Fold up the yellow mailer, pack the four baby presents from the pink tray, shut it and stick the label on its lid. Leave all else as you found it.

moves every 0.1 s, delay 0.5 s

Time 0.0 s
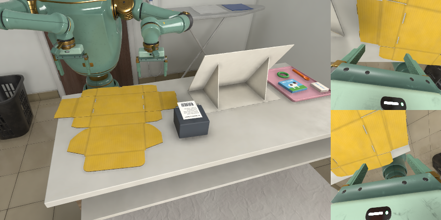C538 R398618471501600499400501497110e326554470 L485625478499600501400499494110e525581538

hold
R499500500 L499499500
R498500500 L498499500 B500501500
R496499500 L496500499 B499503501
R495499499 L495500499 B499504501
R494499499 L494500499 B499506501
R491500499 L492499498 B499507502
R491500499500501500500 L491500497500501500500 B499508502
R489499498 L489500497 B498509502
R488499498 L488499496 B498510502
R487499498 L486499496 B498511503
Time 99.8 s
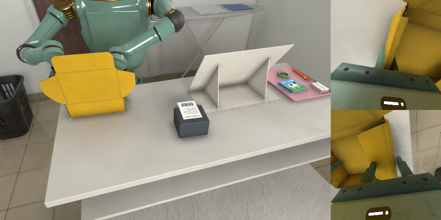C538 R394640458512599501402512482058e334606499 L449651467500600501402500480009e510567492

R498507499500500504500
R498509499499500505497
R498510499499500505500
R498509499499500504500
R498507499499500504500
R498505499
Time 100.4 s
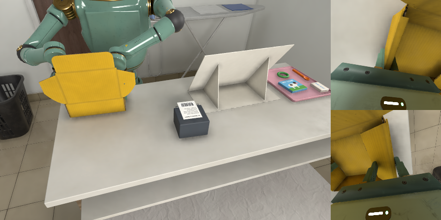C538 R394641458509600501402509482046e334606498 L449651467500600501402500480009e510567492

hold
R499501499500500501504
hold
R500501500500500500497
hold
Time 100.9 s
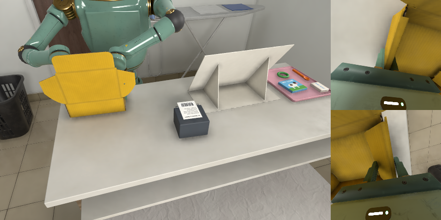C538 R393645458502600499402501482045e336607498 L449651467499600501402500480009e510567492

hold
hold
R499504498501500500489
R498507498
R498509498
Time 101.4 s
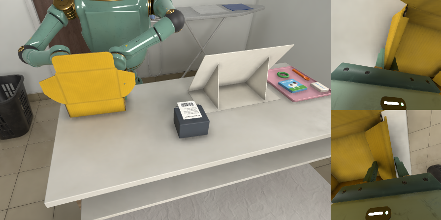C538 R393645458501600499402501482046e336607498 L449651467499600501402500480009e510567492

R497511498
R497511498
R498508499
R499505499
Re502504502
hold
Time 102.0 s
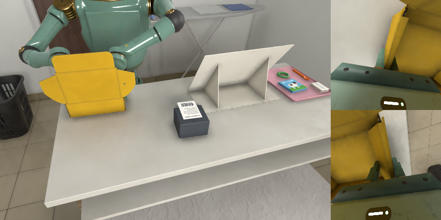C538 R393647458501600500402501482036e336608499 L449651467500600501402500480009e510567492

hold
R498500499500500501464
R496499498
R495499498
R495500498
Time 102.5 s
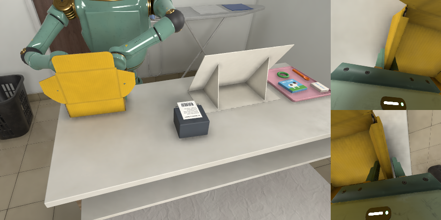C538 R392651457501600500402501482036e336611500 L449651467499600501402500480009e510567492

hold
hold
R500501499500500500500
R500502499
R500503499
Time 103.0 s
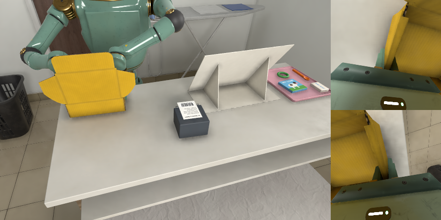C538 R390650457501600500402501482009e335610501 L449651467500600501402500480009e510567492

R500504499
R500505499
R500506500
hold
hold
R500503499500500500519 L500505501500501500519
R500500499 L499501501
R500498500 L499500501500500500500
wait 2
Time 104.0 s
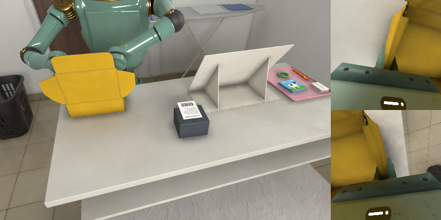C538 R390650457501600500402501482009e335610501 L449651467499600501402500480009e510567492

hold
hold
hold
hold
R500500500 L500500500
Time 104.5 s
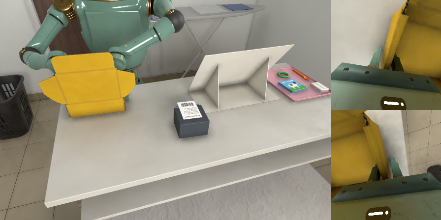C538 R390650457501600499402501482028e335610500 L449652468500600501402500480028e510567492

hold
R500500501
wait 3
R500488501500500500540 L500487500500500500540
R500476500500500500540 L500473500500500500540
R501470500499500500540 L500466500500500500540
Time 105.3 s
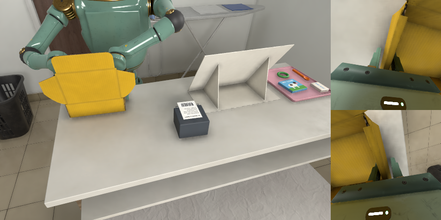C538 R390650457501600500402501482028e335610501 L449652468499600501402500480028e509567492

R501467500e496480489 L500465501499500500540
R500462501499500500500e495476489 L499460503498500499540
R501459503498500500500e493472490 L499457505497501499540
R503461507496501499500e493473492 L505459508495501499515
R507465510494502499500e494476493 L513463510494502499500
R514468515494503499500e499478492 L523469513494503499500
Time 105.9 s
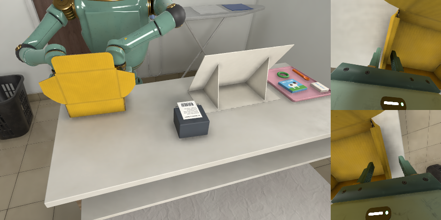C538 R390640457501600498402501482070e333602496 L449640467499600500402499480028e511558493

R520472519494503499500 L531474515495503499500
R524477523494502499500 L538479517495502499500
R526482524495502499500 L541483517495502498500
R525486523496502499500 L541488517496502498500
R523489521496502499500 L537493517497502499500
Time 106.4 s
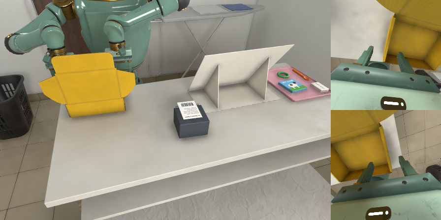C538 R392619460502599490401500484070e330588492 L452618471501600491402499483068e519542499

R514494514 L522497511
hold
L500501500
hold
hold
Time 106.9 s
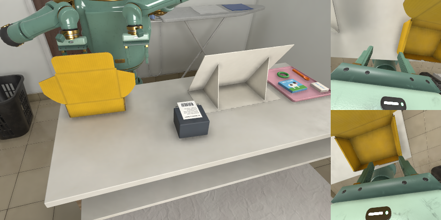C538 R404609471503598480401501488070e335578486 L471609479502598482401499487070e536537511

hold
R500499501
R501499501 L500500501
hold
hold
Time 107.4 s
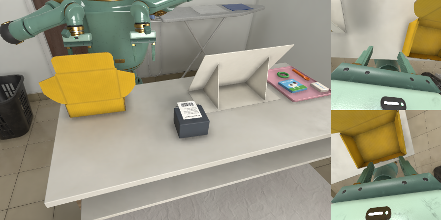C538 R407608474503598478401501489070e337576484 L477608482502598481401499488070e542537515

hold
hold
B500502499
B499505499
B498509500
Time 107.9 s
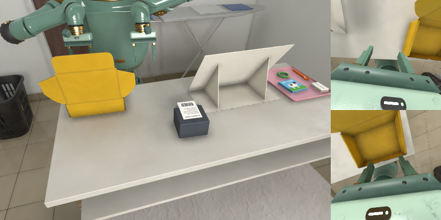C538 R408608475503598479401501489070e338575484 L477608482502598481401500488070e542537516

L501499501 B498513500
B497516500
B497519500
B496523500
B495527500
B495530500
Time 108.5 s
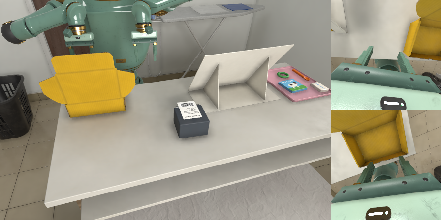C538 R410608476503598479401501489070e341575486 L480608483502598481401500488070e545537516

B494534500
B494537500
B494539500
B493542500
B492545500
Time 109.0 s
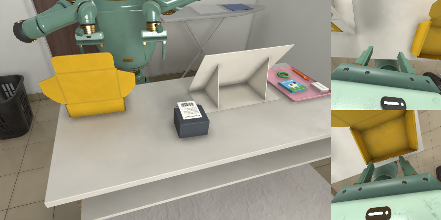C538 R421608479503598479401501489070e351575488 L490608486502598481401500488070e555537519

B492547500
B491549500
B491551499
B491553499
B491555500
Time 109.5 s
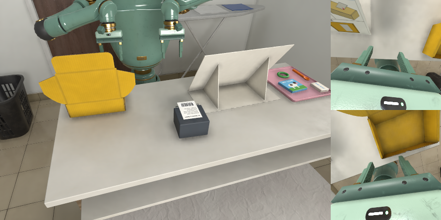C538 R444608485503598479401501489070e376575496 L513608493502598481401500488070e580537527

B490556500
B490557500
B490558500
B490559500
B490560500
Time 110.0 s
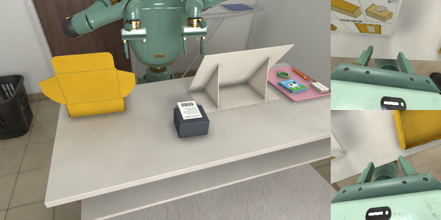C538 R471608493503598479401501490070e404575504 L541608501502598481401500488070e609537535

B490560499
B490560499
B489559500
B489559500
B490558500
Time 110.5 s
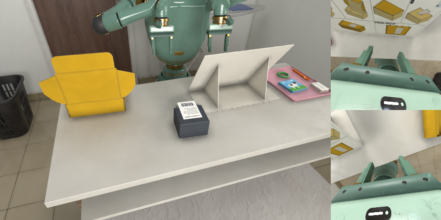C538 R500608502503598479401501490070e429575511 L569608509502598481401500488070e634537542

B491557500
B491556500
B490555500
B491554500
B491552499
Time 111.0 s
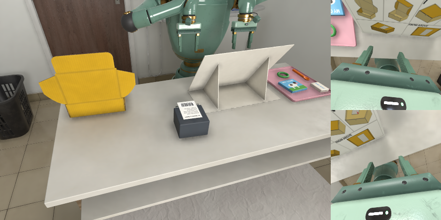C538 R535608512503598478401501490070e468575523 L604608519502598481401500488070e672537553

B491549499
B492547500
B493545500
B493542500
B493540500
